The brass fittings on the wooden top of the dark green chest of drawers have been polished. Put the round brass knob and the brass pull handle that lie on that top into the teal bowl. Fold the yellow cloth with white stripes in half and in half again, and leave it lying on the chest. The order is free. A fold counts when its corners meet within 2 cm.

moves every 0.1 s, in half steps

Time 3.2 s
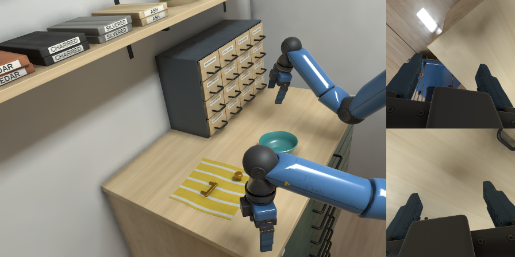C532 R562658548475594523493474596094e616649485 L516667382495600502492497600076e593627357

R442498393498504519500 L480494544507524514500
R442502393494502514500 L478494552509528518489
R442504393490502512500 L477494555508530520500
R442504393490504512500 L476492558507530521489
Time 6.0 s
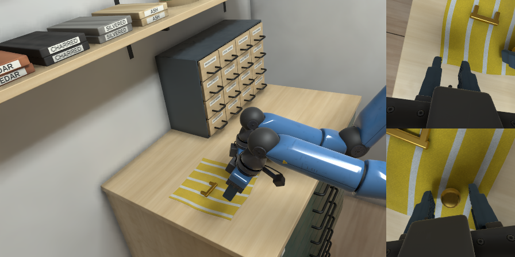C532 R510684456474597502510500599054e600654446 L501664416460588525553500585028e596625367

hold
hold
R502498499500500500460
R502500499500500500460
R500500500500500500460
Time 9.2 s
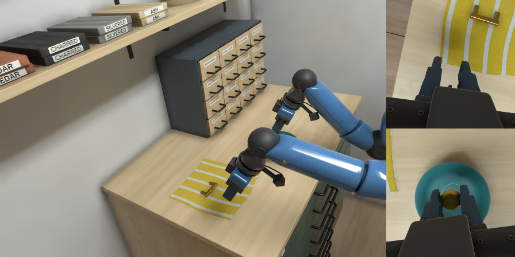C532 R550665489462591519544500590029e626664452 L501664416460588525553500585028e596625367

R501520502498500496500
R500540500494500489500
R498554501493500486500
R498560501492500484500
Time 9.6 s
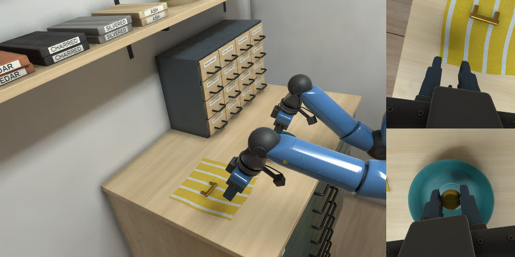C532 R549673490469594515544500590029e626664452 L501663416460588525553500585028e596625367

R500554500493500486500
R500540500494500489510
R500520500
hold
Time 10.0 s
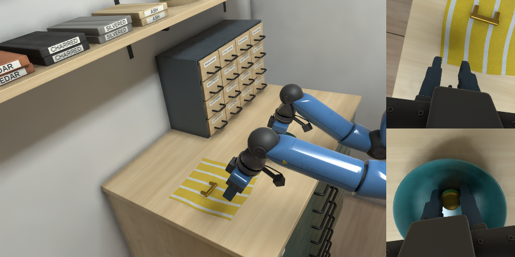C532 R549682490477597511544500590029e626664452 L501664416460588525553500585028e596625367

hold
hold
hold
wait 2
R502476499502500504500
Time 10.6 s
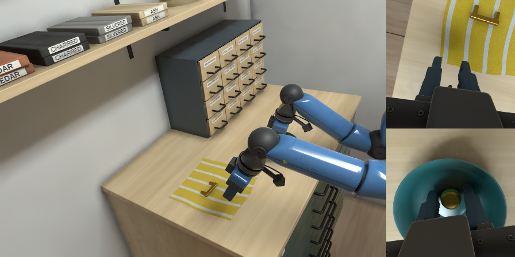C532 R549682490476596511544500590039e626664452 L501664416460588525553500585028e596625367

R499448498505500509500
R490420494510500520500
R476408483513498525500
R447436462512480514500
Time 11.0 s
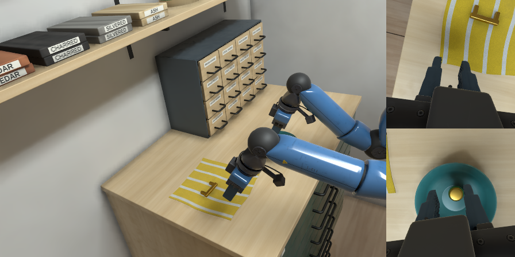C532 R547666488464592517544500590039e624664452 L501663416460588525553500585028e596625367

R418476446510458497500
R407498438510448488500
R406502436508444485500
R409504437507442483500
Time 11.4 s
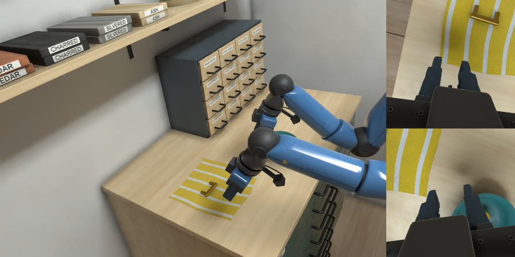C532 R527664475465593511508492599039e609658452 L501664416460588525553500585028e596625367

R412504440506444481500
R415504440502444478500
R416506442501444475495
R420512447499448476500
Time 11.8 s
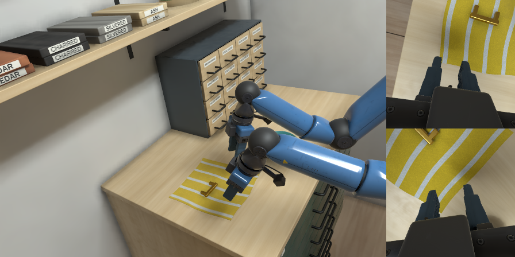C532 R510665463476597502469491595039e590646450 L501663416460588525553500585028e596625367

R423516447498450479490
R426520448497450486500
R427524450496450493492
R441524461496458497500
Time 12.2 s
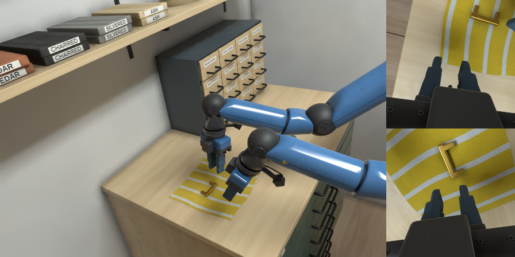C532 R491670450493600494431499572028e574628447 L501664416460588525553500585028e596625367

R458518472498470501500
R479510486498484501500
R494502497
hold
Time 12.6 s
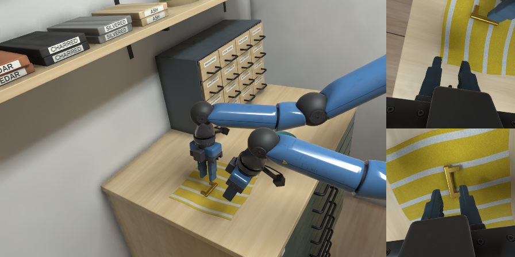C532 R485672446494599491421501561028e568619446 L501664416460588525553500585028e596625367

R500500500501500502500
hold
R500502500
R500514500
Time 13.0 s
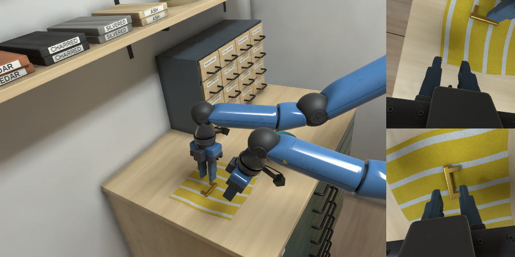C532 R485673446494599492421500561028e569620446 L501664416460588525553500585028e596625367

R499532498500498500500
R501544497500496500500
R498548496500496500500
R498546496
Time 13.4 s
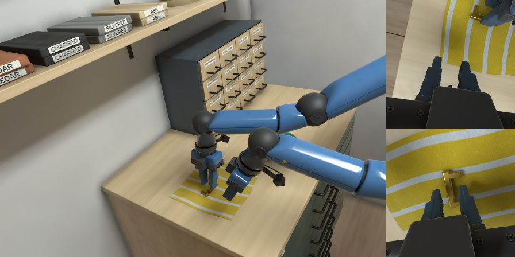C532 R485682446494599492420500560028e568619446 L501664416460588525553500585028e596625367

R498536496500498500500
R499522498
hold
R502504499500500500497
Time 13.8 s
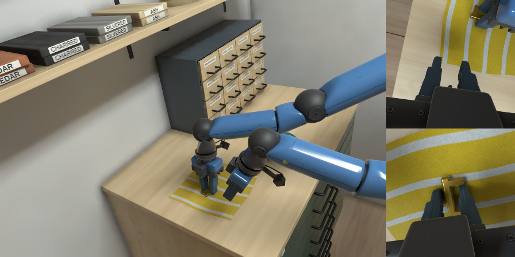C532 R485686445494599492419500559028e567617445 L501663416460588525553500585028e596625367

R500504500
hold
R500504500500500500508
hold
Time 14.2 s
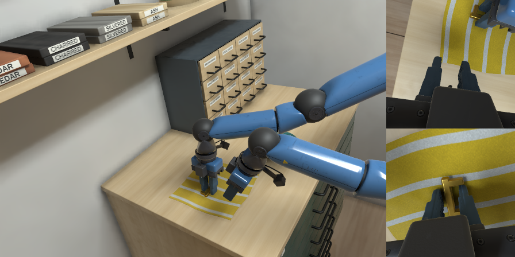C532 R485687445494599492419500559025e567616445 L501663416460588525553500585028e596625367

hold
hold
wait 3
R502502499498500501490
R502502499498500501490
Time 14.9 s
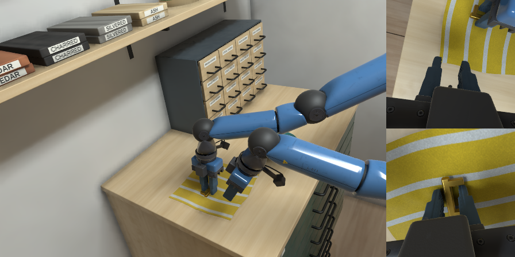C532 R485686445494599491419500559026e567617445 L501663416460588525553500585028e596625367

R501502502500500500490
hold
R502502499500500500492
R502502499500500500492
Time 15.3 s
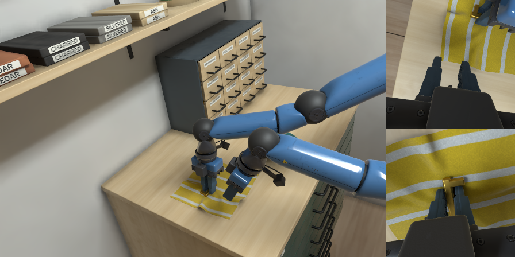C532 R485686445493599492419500559016e567617445 L501663416460588525553500585028e596625367

R500502500500500500492
R501502502499500498493
R501498502500500500494
R500478500501500502494
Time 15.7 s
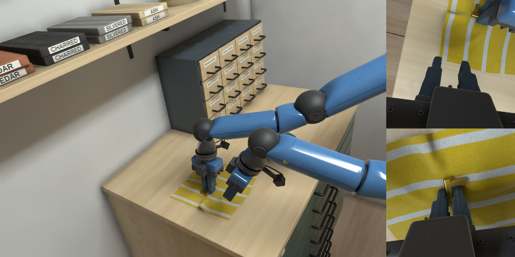C532 R485686445494599492419500559011e567617445 L501664416460588525553500585028e596625367

R503454501504500503494
R512426505505500504500
R524410512505500504500
R550424526506500503500
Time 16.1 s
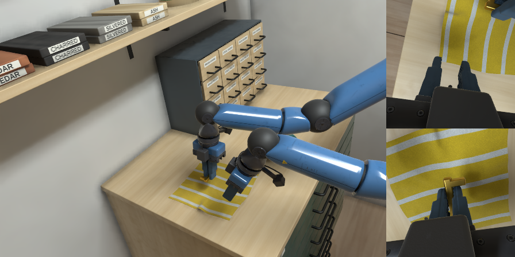C532 R488669447490599495419494559011e572625445 L501664416460588525553500585028e596625367

R571450537506502503500
R581474544506502511500
R582490545507500519500
R587498547509500522500
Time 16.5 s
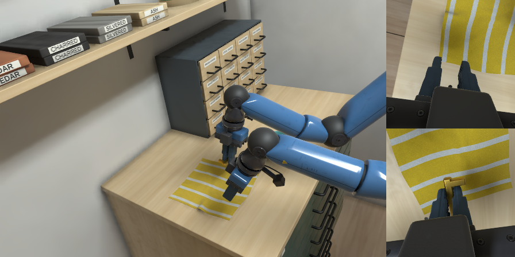C532 R506664457478598501421482558011e586643448 L501664416460588525553500585028e596625367

R593498549509500522500
R599500552511502521500
R601500556512502519500
R602500558512502514500
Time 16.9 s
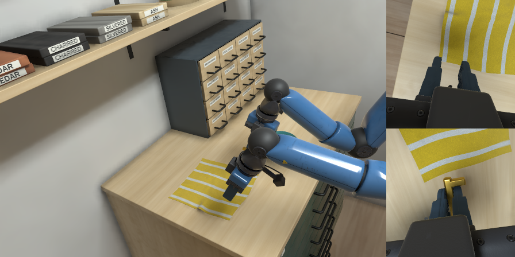C532 R528664469463592508426465557011e608658449 L501663416460588525553500585028e596625367

R604502557512502510500
R601504556512502505500
R596508551512502501500
R584510544508502498500
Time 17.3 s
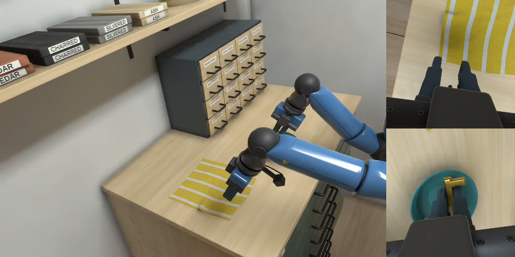C532 R550665480460590516428458555011e627665449 L501664416460588525553500585028e596625367

R560508534505502497500
R539506523
R517504511
R504502503
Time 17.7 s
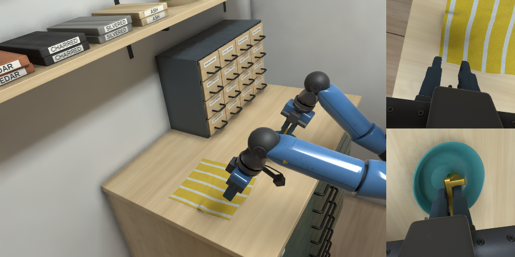C532 R557666484460590518428457555011e634666448 L501663416460588525553500585028e596625367

hold
hold
R501518497499500494500
R501538497496500488500
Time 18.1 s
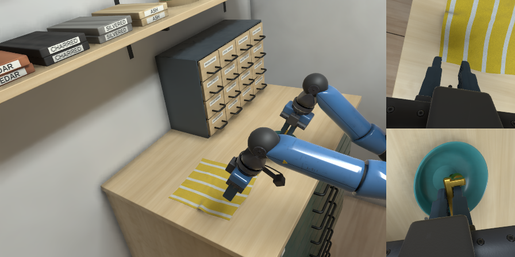C532 R557669484464592518426460555011e634666448 L501663416460588525553500585028e596625367

R501550497492500484500
R501554497491500482500
R501546497493500486500
R501534497494500489510
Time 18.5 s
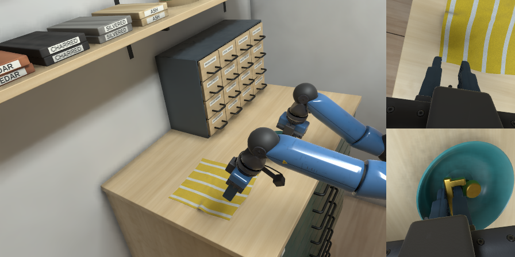C532 R557680484475596512423473557011e633666448 L501664416460588525553500585028e596625367

R501518497497500495508
R502506499499500498500
hold
R500498500
hold
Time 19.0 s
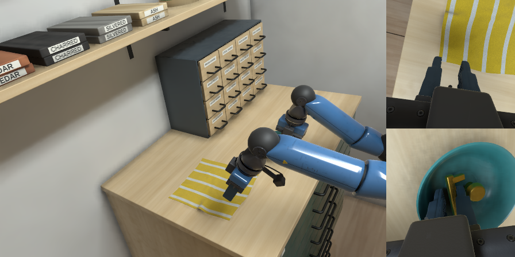C532 R557682483476597511422474557019e633666448 L501664416460588525553500585028e596625367

R500500500
hold
hold
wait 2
R500474500504500507500
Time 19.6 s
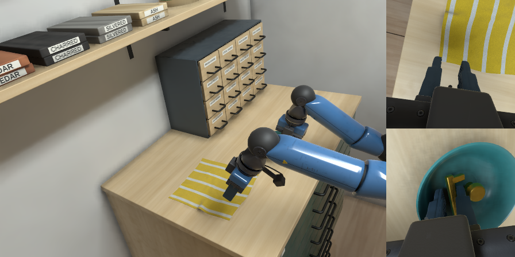C532 R557681483476596511422474557019e633666448 L501664416460588525553500585028e596625367

R499446498507500517500
R491426491508504525500 L504500495
R480418483507512526500 L512502492501500502500
R467448476493530522500 L517506489502500504500
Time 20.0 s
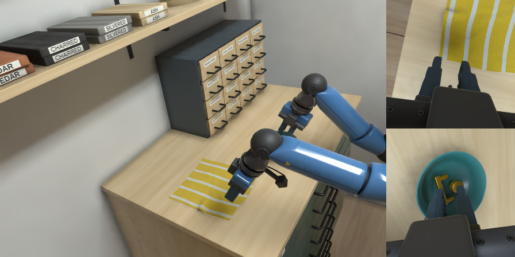C532 R554667482461591518430459559019e632666448 L502664415460588525553500585028e597627367

R458486470480546513500 L514512488503500505500
R455506469472552508500 L503524496503500505500
R457514468471552504500 L492530506503500505500
R457516468471552501500 L486530512505498504500
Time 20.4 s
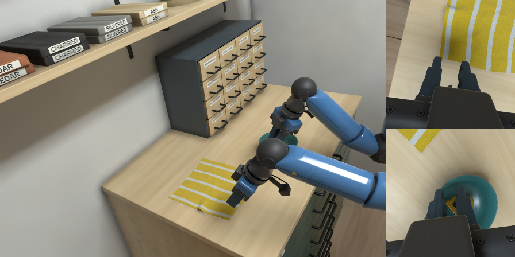C532 R545666475462591516461469587019e626665448 L503668414456586527553500585028e600632365

R458516468471554501504 L481526515505498504500
R461518468473556500500 L481518515503500505500
R459518469475554499506 L485512510503500505500
R459518469474554498500 L490510507
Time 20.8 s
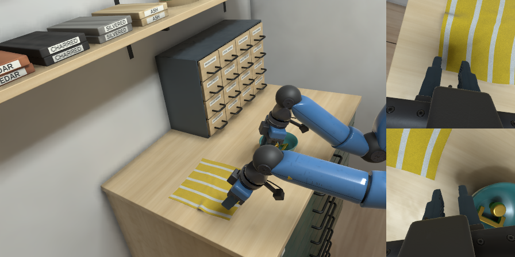C532 R534671467469594511506491599025e618662447 L499674417453583529552500585028e599630366

R459518469476556497500 L492508506501500502500
R462518470479554495500
R465518471481550494503
R473512478486538494500
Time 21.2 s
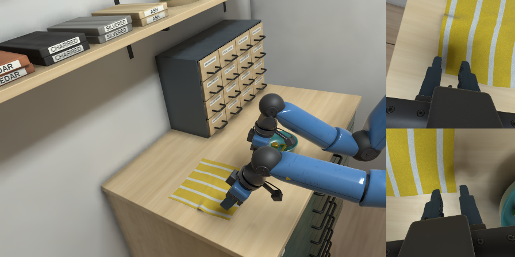C532 R526675460477597507544504590028e609659446 L498674418452583529552500585028e598629366

R482508487491526496500
R492504493495512498500
hold
hold
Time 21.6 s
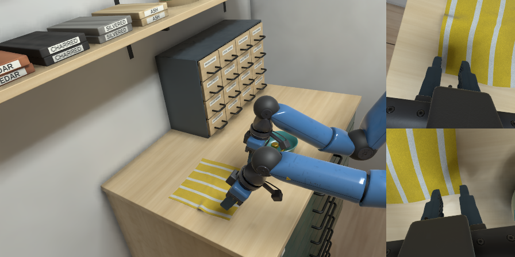C532 R524676459479598506552506585028e606657446 L498674418452583529552500585028e598629366

hold
hold
R497514504499502494500 L493514499
R494530505498502488500 L488530499500502500500
